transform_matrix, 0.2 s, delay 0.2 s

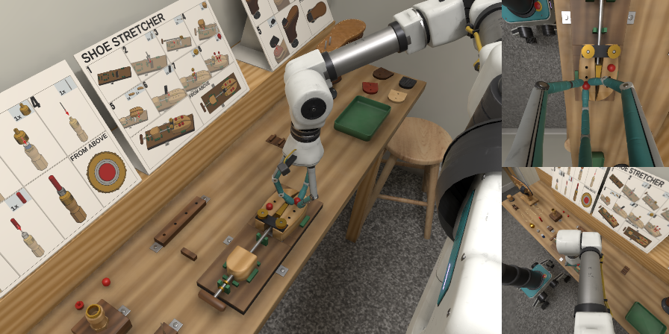R 342 -361 84, 0 -1 -100, 83 -56 0, 11, tips 0 -10 199, 11 6 199, -11 7 199. Base. Camera 105 273 835, 36 -63 -69, -87 -50 0
matrix: 0.561 0.828 0.000 0.342 0.828 -0.561 -0.005 -0.361 -0.004 0.003 -1.000 0.084; gripper: 0.011; thumb: 0.000 -0.010 0.199; index: 0.011 0.006 0.199; middle: -0.011 0.007 0.199
base: 0.000 0.000 0.000

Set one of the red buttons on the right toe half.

matrix: 0.562 0.827 0.020 0.342 0.827 -0.562 -0.023 -0.358 -0.008 0.030 -1.000 0.081; gripper: 0.000; thumb: 0.000 0.002 0.194; index: -0.007 -0.003 0.192; middle: 0.007 -0.002 0.191
